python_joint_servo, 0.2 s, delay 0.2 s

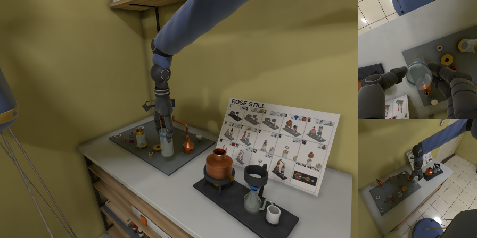R joints 88 45 -112 121 -69 -13 98, 599 -215 165, 2 3 -100, 43 90 3, 46, tips 0 -34 176, 15 34 178, -15 35 178. Torso joints 842. Base. Camera 102 -747 535, 68 62 -38, 65 -75 -5
arm.servo_j([1.544, 0.789, -1.957, 2.108, -1.198, -0.232, 1.719])
arm.gripper.move(0.046)
arm.move_thumb(0.000, -0.034, 0.176)
arm.move_index(0.015, 0.034, 0.178)
arm.move_middle(-0.015, 0.035, 0.178)
torso.move(0.842)
base.move(0.000, 0.000, 0.000)

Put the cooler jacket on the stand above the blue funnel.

arm.servo_j([1.608, 0.900, -1.936, 2.197, -1.256, -0.183, 1.704])
arm.gripper.move(0.031)
arm.move_thumb(0.000, -0.021, 0.172)
arm.move_index(0.015, 0.023, 0.176)
arm.move_middle(-0.015, 0.025, 0.176)
torso.move(0.846)
